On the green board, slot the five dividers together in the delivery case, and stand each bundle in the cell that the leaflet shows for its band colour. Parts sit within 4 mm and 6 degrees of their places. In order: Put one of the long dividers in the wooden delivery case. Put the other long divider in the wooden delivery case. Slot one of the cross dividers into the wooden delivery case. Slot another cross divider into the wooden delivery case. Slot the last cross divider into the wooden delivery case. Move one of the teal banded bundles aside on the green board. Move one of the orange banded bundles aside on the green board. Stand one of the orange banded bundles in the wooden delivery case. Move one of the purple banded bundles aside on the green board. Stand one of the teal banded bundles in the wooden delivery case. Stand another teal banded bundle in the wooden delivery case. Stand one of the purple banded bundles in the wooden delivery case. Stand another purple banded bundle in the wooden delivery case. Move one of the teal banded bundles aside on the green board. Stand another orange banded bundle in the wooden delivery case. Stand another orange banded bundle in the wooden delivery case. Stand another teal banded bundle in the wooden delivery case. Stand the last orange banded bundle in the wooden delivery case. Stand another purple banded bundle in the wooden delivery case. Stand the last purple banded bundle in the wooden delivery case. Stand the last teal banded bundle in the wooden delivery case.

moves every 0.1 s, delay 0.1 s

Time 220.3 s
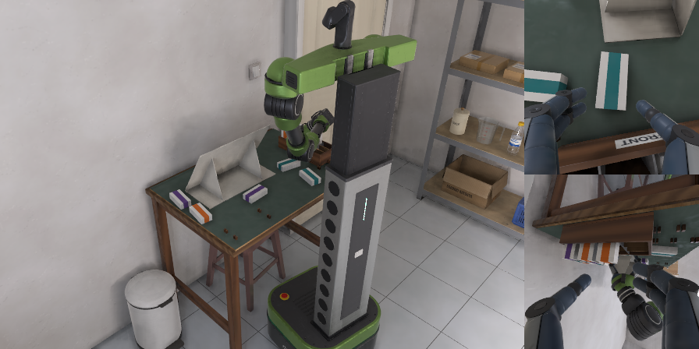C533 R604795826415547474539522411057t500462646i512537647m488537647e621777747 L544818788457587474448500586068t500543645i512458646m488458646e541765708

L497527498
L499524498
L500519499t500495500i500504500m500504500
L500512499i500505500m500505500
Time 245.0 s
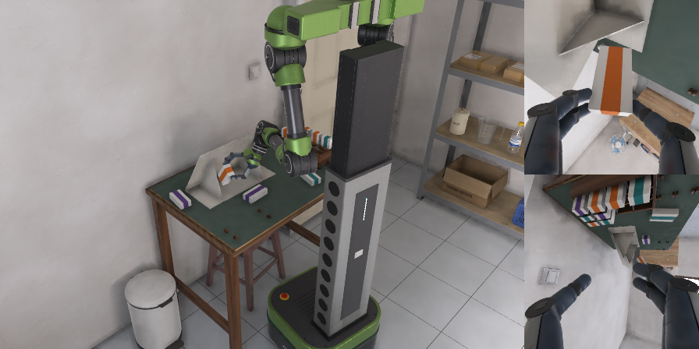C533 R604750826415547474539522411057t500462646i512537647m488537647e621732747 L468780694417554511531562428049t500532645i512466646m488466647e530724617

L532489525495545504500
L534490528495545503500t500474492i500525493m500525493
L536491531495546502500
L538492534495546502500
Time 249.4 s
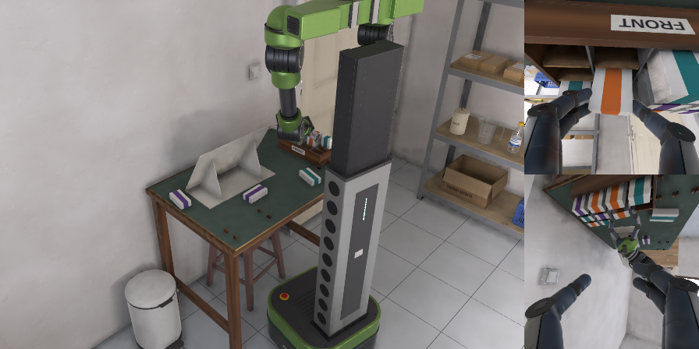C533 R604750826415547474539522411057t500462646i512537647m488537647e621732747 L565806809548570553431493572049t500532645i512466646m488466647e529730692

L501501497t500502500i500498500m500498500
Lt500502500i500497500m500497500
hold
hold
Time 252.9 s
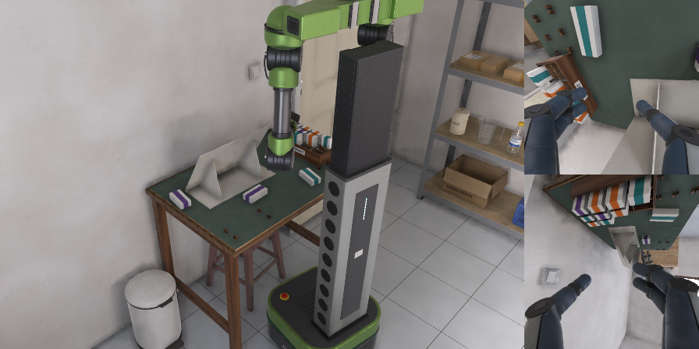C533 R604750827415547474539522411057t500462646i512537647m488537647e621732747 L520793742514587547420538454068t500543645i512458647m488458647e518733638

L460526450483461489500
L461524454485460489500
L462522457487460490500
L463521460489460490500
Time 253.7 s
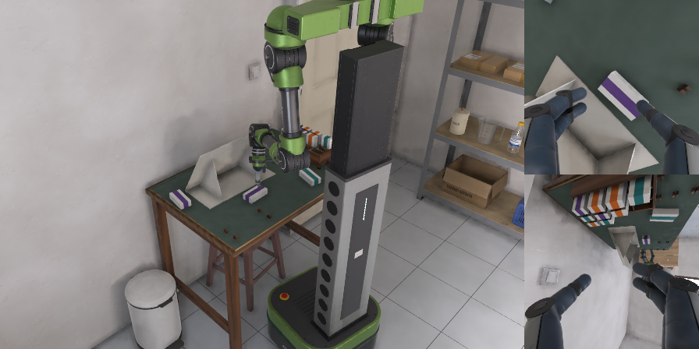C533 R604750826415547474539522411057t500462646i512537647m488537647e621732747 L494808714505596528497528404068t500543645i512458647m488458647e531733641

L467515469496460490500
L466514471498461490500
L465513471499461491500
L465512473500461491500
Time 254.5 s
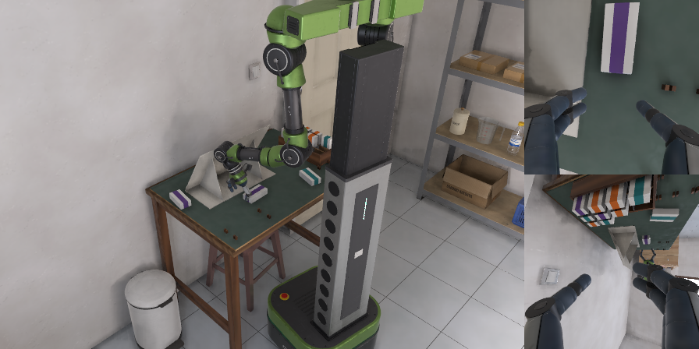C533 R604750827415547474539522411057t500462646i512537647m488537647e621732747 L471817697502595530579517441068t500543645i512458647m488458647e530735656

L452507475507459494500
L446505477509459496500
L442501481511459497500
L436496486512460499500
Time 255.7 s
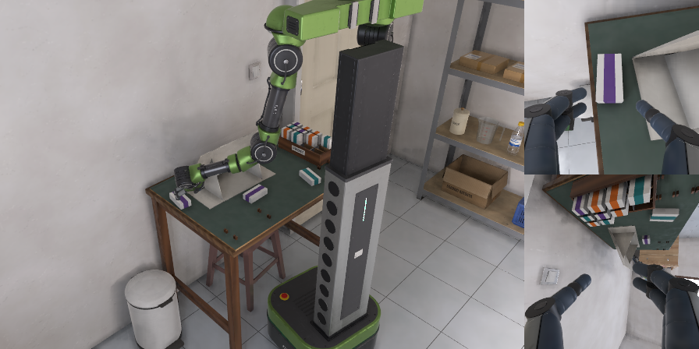C533 R604750826415547474539522411057t500462646i512537647m488537647e621732747 L413813696463579548583505555068t500543645i512458647m488458647e497733660

L497507504502497496500
hold
hold
hold
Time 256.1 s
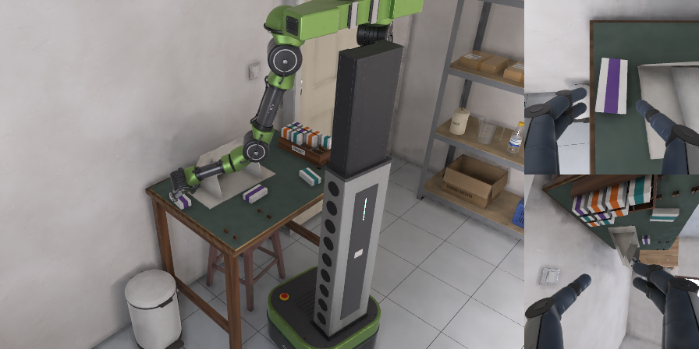C533 R604750826415547474539522411057t500462646i512537647m488537647e621732747 L411816697465580549581500559068t500543645i512458647m488458647e494732661

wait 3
L501500500
hold
hold
L501509500
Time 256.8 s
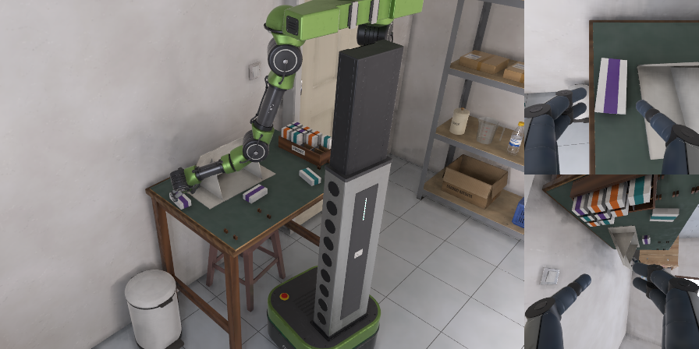C533 R604750826415547474539522411057t500462646i512537647m488537647e621732747 L411816698465580549581500559068t500543645i512458647m488458647e494732661

L501518500
L500525500
L500526500
L500523500
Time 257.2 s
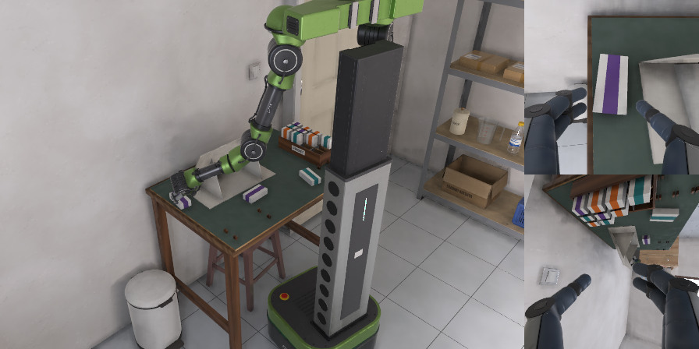C533 R604750826415547474539522411057t500462646i512537647m488537647e621732747 L412821698465580549581500559068t500543645i512458647m488458647e491731661

L501519499t500496500i500504500m500504500
L501512499t500495500i500505500m500505500
Lt500495500i500505500m500505500
Lt500495500i500505500m500505500
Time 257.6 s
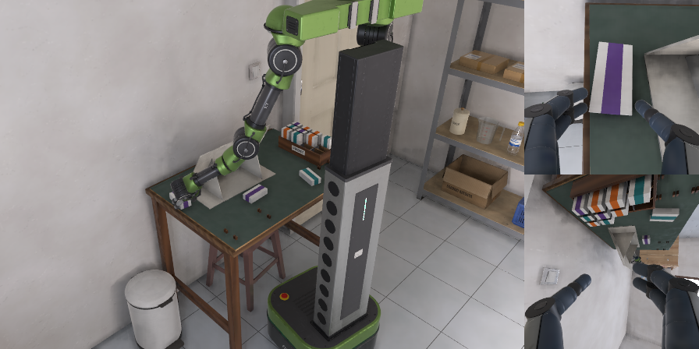C533 R604750826415547474539522411057t500462646i512537647m488537647e621732747 L411828698465580549581500559061t500540645i512461647m488461647e484729661

Lt500495500i500505500m500505500
Lt500495500i500505500m500505500
Lt500495500i500505500m500505500
Lt500499500i500501500m500501500
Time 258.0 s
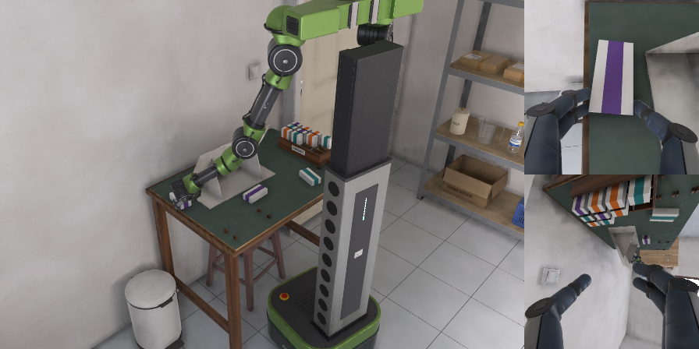C533 R604750826415547474539522411057t500462646i512537647m488537647e621732747 L412828698465580549581500559051t500534645i512466647m488466647e484729661

Lt500489498i500508499m500508499
Lt500478494i500516496m500516496
Lt500471490i500523494m500522494
Lt500473491m500522494
Lt500473491i500524494m500524494
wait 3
L500498499
L500490499
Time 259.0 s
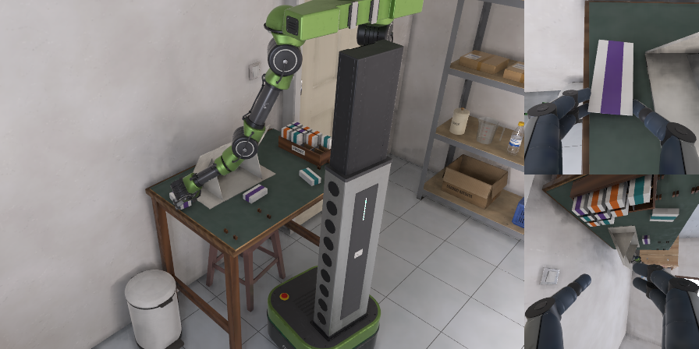C533 R604750826415547474539522411057t500462646i512537647m488537647e621732747 L411828698465580549581500559049t500532644i512466647m488466646e484729661

L501481499501501501500
L501471500501503505500
L500462500501506509500
L497452502502513514500
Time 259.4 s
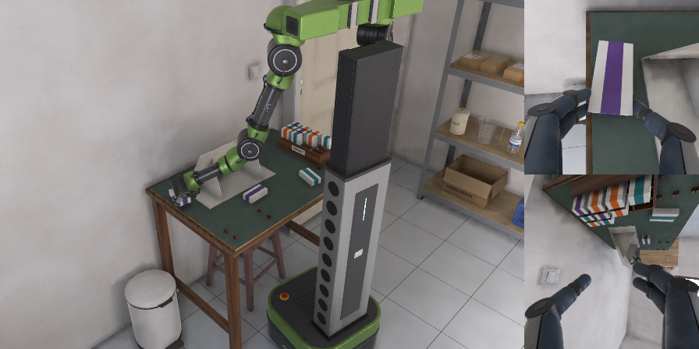C533 R604750826415547474539522411057t500462646i512537647m488537647e621732747 L411820698463578550582503557049t500532644i512466647m488466646e491732661

L493443504502521516500
L487440509501529517500
L483441514499535516500
L480447520497539515500
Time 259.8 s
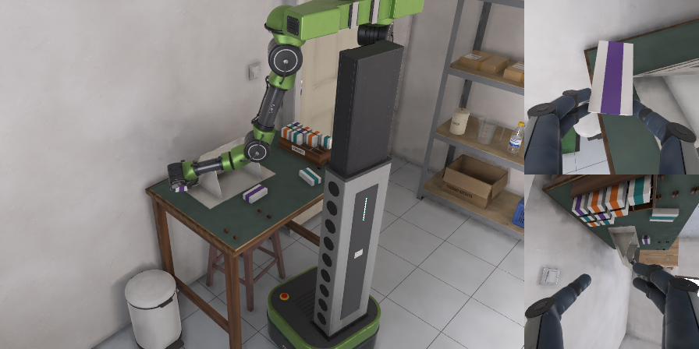C533 R604750826415547474539522411057t500462646i512537647m488537647e621732747 L408802701465571561593519532049t500532644i512466647m488466646e493732661

L479452525494540515500
L481459529492539518500
L485463532490537522500
L491468535489533526500
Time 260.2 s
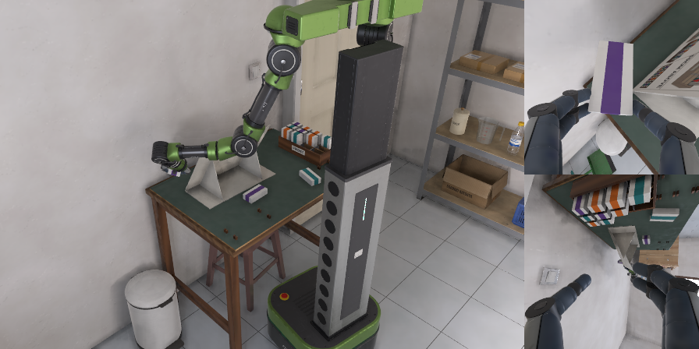C533 R604750826416547474539522411057t500462646i512537647m488537647e621732747 L402788710480571567592538487049t500532644i512466647m488466646e482728665

L497470536489530530500
L505474537490528533500
L511476537491526535500
L517477537492525535500
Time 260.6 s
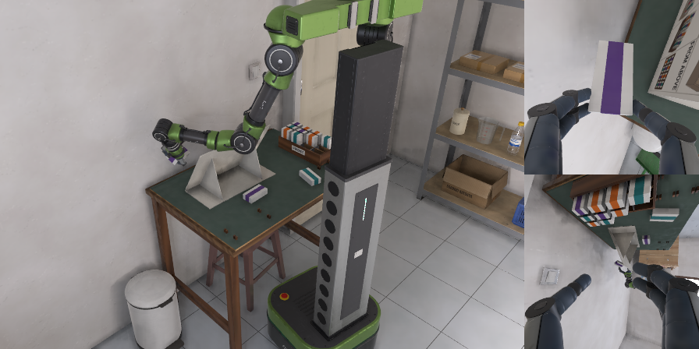C533 R604750826415547474539522411057t500462646i512537647m488537647e621732747 L402779722477572566563562454049t500532644i512466647m488466646e487729670

L521478536493524534500
L517484525495517524500
L510490513498509514500
L504496504
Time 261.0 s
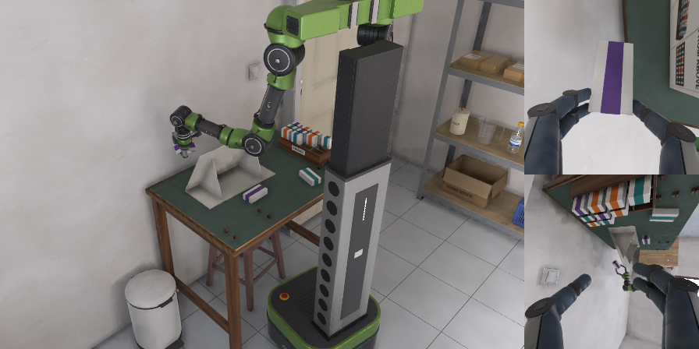C533 R604750826415547474539522411057t500462646i512537647m488537647e621732747 L407773732469568566531573439049t500532644i512466647m488466646e497733671

hold
hold
hold
L513492511498508511500
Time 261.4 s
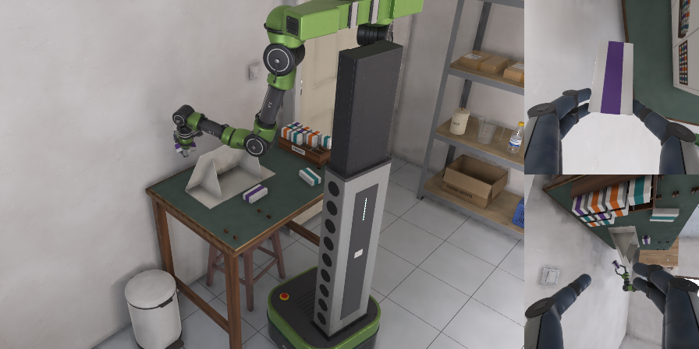C533 R604750826415547474539522411057t500462646i512537647m488537647e621732747 L407773732469567567530574439049t500532644i512466647m488466646e498733671

L526485524496517522500
L540479534495524530500
L547477537495526532500
L553476537496526532500
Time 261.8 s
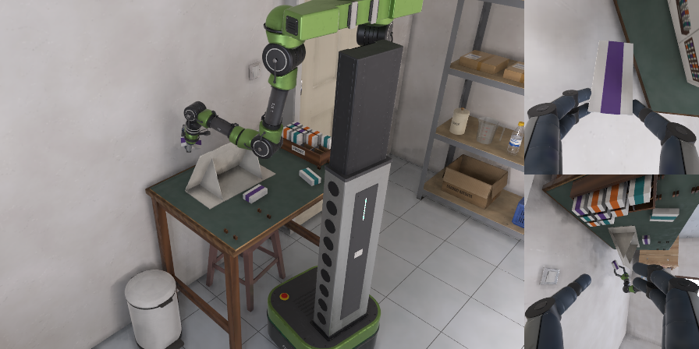C533 R604750826415547474539522411057t500462646i512537647m488537647e621732747 L417768742466562571495574433049t500532644i512466647m488466646e509735668

L557476536497527531500
L561476534499527529500
L564477533499528527500
L567478531500528525500
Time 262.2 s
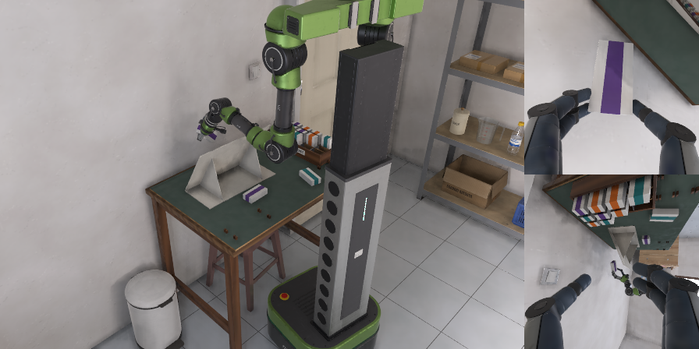C533 R604750826415547474539522411057t500462646i512537647m488537647e621732747 L436760754469554579452562439049t500532644i512466647m488466646e521736660

L569478531501528524500
L571479529502528522500
L572480528503528520500
L573481526503528519500
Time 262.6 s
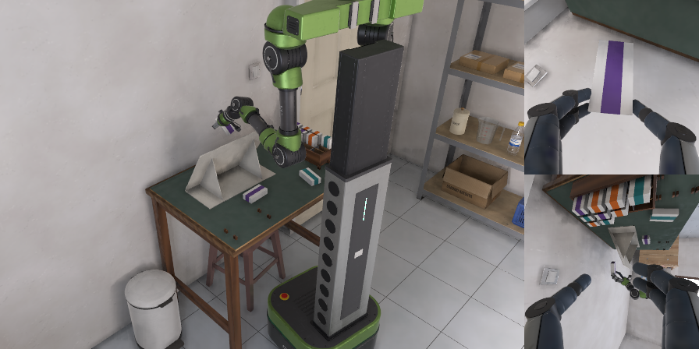C533 R604750826415547474539522411057t500462646i512537647m488537647e621732747 L460753765482547586421545459049t500532644i512466646m488466646e526735650

L574482525503527518500
L575484524504527517500
L576485524505527516500
L578487523505527514500
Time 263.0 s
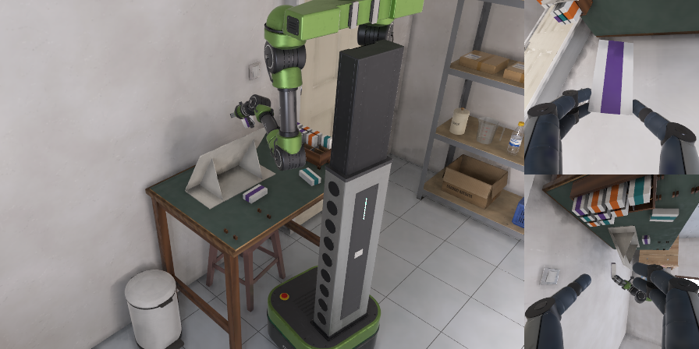C533 R604750826415547474539522411057t500462646i512537647m488537647e621732747 L484748773500542591405528487049t500532644i512466646m488466646e525734643

L579489522505527513500
L579492522505526512500
L579495521506526512500
L580497520506525511500
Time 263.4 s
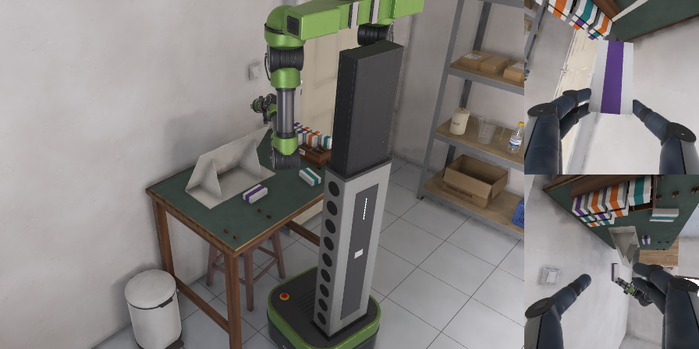C533 R604750826415547474539522411057t500462646i512537647m488537647e621732747 L511745781521539590402513517049t500532644i512466646m488466646e520734643

L580500520505525510500
L581506519504524509500
L580511518503523509500
L579519517502522509500
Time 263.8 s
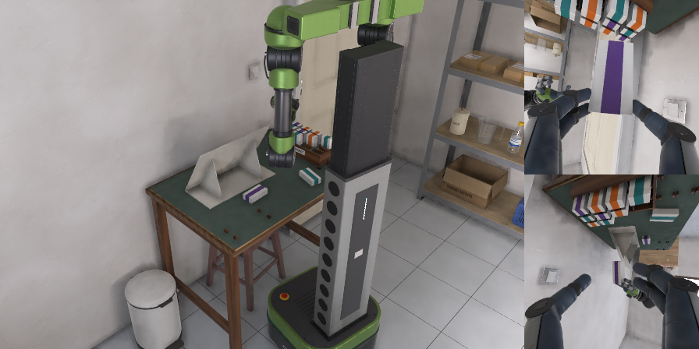C533 R604750827415547474539522411057t500462646i512537647m488537647e621732747 L534745787538538584408502540049t500532644i512466646m488466646e518735647

L577526516500521509500
L572536515498519508500
L566546513496517508500
L555557511493515508500
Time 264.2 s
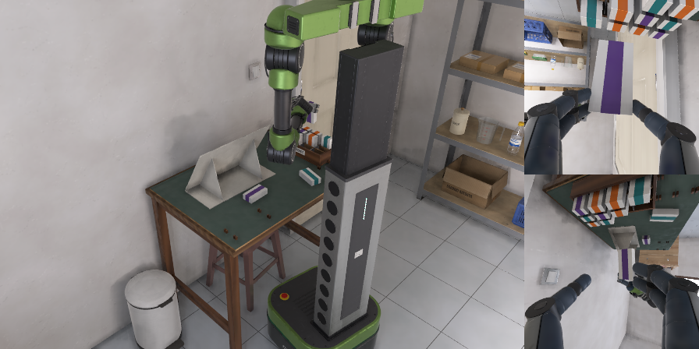C533 R604750827415547474539522411057t500462646i512537647m488537647e621732747 L563756793553544573421493561049t500532644i512466646m488466646e519736659

L545564509491512509500
L530562506490509508500
L519557504490506507500
L510549501490504505500
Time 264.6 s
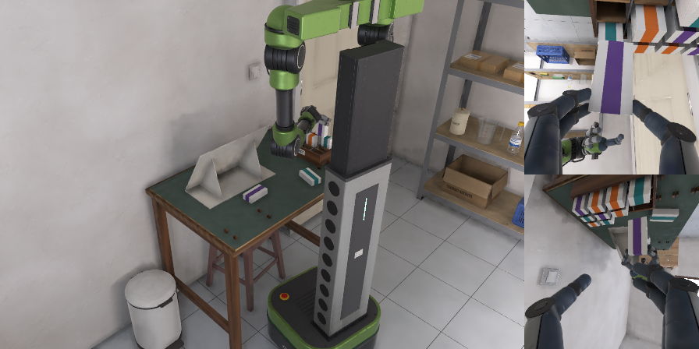C533 R604750827415547474539522411057t500462646i512537647m488537647e621732747 L575777795556556561430492571049t500532644i512466646m488466646e523735669

L506542500491502505500
L503528499
L501515499
hold
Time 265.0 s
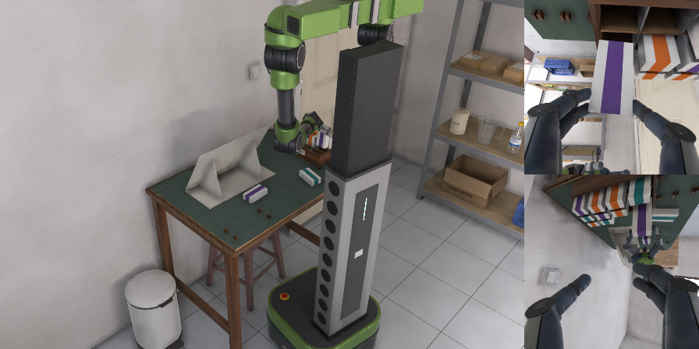C533 R604750827415547474539522411057t500462646i512537647m488537647e621732747 L577788796555563556432495573049t500532644i512466646m488466646e525735674

hold
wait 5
L499498498
hold
hold
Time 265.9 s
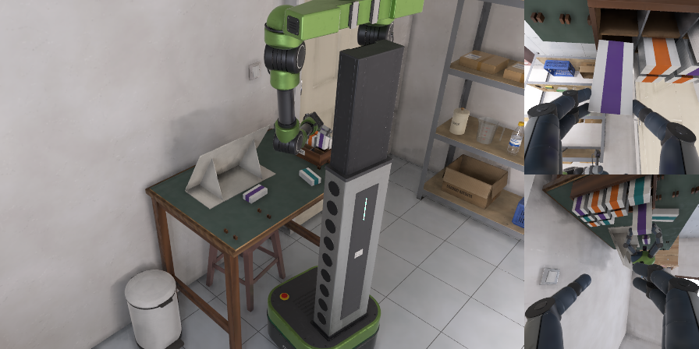C533 R604750827415547474539522411057t500462646i512537647m488537647e621732747 L577789796555563555432495573049t500532644i512466646m488466646e525735674

L500499498
hold
hold
L501502501503500500500
L502505502505499499500
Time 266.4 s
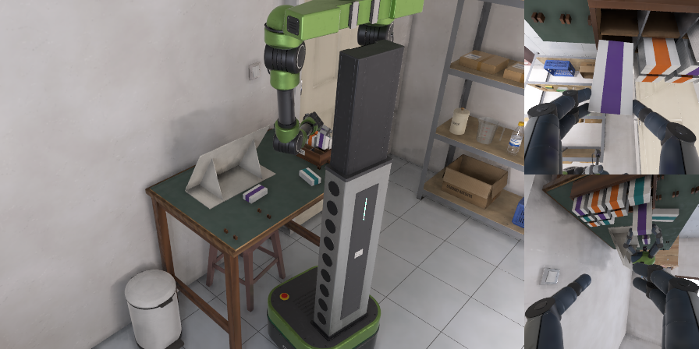C533 R604750827415547474539522411057t500462646i512537647m488537647e621732747 L577788796554563555432495573049t500532644i512466646m488466646e525735674

L502509502
L502513500503500499500
L501517499
L500522498
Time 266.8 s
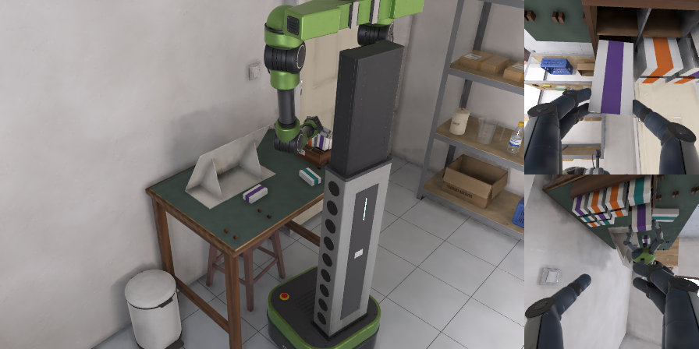C533 R604750827415547474539522411057t500462646i512537647m488537647e621732747 L577793797555560558431492572049t500532644i512466646m488466646e526735675

L499526498
L499528499
L499524499
L499520498
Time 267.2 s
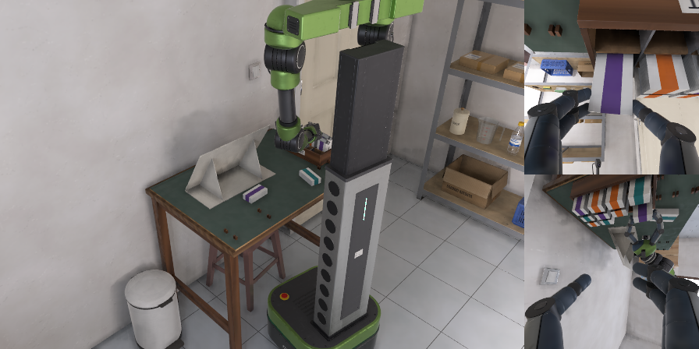C533 R604750827415547474539522411057t500462646i512537647m488537647e621732747 L577801797555560559431492572049t500532644i512466646m488466646e527734679

L499516498
L500513498t500480495i500519496m500518496
L500509498t500493499i500506499m500506499
Lt500501500i500499500m500499500
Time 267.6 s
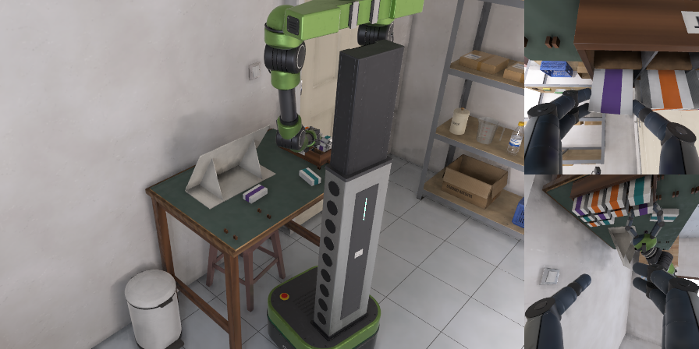C533 R604750827415547474539522411057t500462646i512537647m488537647e621732747 L577806797555560558431492572049t500533645i512466647m488466646e528733681

L501502498t500502500i500498500m500498500
Lt500502500i500497500m500497500
L501500498i500498500m500498500
Li500499500m500499500
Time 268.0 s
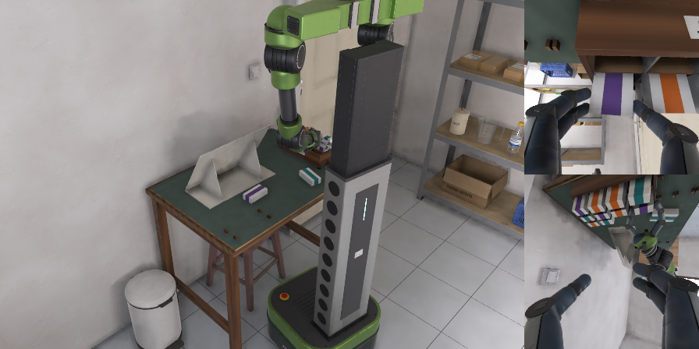C533 R604750827415547474539522411057t500462646i512537647m488537647e621732747 L578807796555560558431492572055t500536645i512463647m488463646e529733681

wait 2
L499492498
L498486498500499501500t500499499
L496480498
L496477498t500504500i500496500m500496500
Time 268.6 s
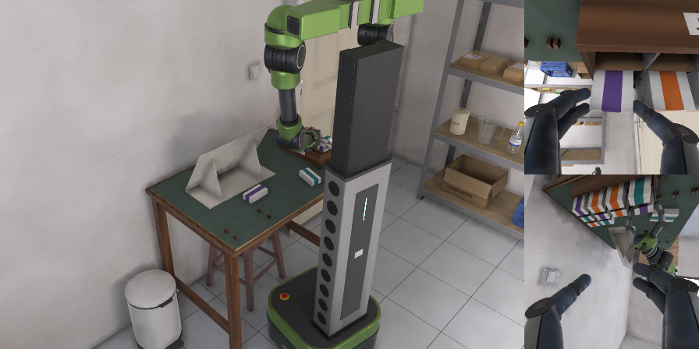C533 R604750827415547474539522411057t500462646i512537647m488537647e621732747 L577804796554560559431492572055t500536644i512463647m488463646e528734679

L494473497501500501500t500507501i500494500m500494500
L491473494501500503500t500507501
L480484483498498509500t500505501
L469498471494496517500
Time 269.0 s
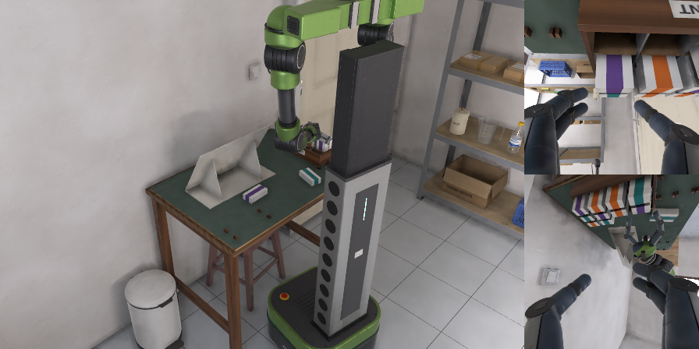C533 R604750827415547474539522411057t500462646i512537647m488537647e621732747 L575796795553561559431490572066t500542645i512458647m488458646e525735674

L458514459489495524500
L451524452485495528500
L447528448482496529500
L445529447480496529500
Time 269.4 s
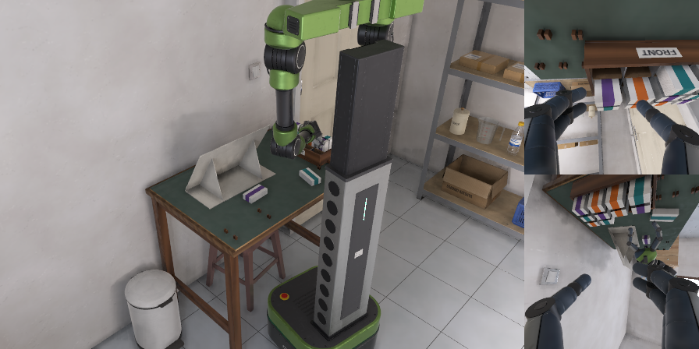C533 R604750826415547474539522411057t500462646i512537647m488537647e621732747 L561801783531579553431481570069t500543646i512458647m488458646e521736664

L444526446478496528500
L444523446476496528500
L443519446475495527500
L442516446473495527500
